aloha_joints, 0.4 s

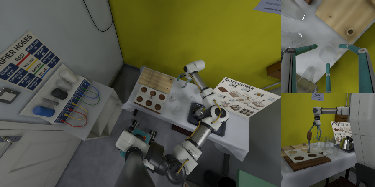R joints 101 22 -98 69 95 -85 33, 746 -130 82, 0 0 -100, 97 23 0, 88, tips 0 -50 199, 43 25 199, -44 25 199. Torso joints 256. Base. Camera 136 21 995, 31 18 -93, 48 -88 -1
[1.756, 0.384, -1.706, 1.205, 1.656, -1.488, 0.578, 0.50, 0.000, -0.050, 0.199, 0.043, 0.025, 0.199, -0.044, 0.025, 0.199, 0.256, 0.000, 0.000, 0.000]

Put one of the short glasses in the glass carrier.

[1.755, 0.385, -1.706, 1.207, 1.655, -1.486, 0.579, 0.44, 0.000, -0.045, 0.199, 0.038, 0.023, 0.199, -0.040, 0.022, 0.199, 0.256, 0.000, 0.000, 0.000]
